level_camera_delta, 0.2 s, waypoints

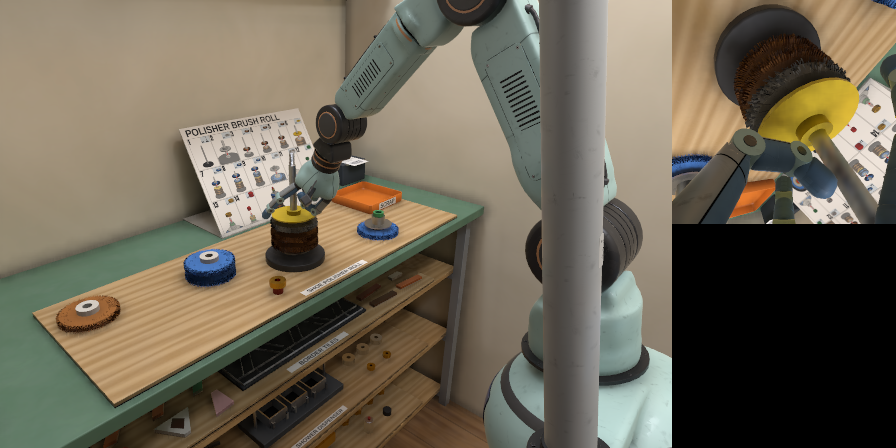R -71 411 989, -33 89 31, -65 -45 61, 114, tips 0 27 98, 73 42 146, -73 42 146. Base. Camera 535, 0 40 92, 100 0 0

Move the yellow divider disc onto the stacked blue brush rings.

R500508500500500500499t500499499i500500500m500500500 B500500500
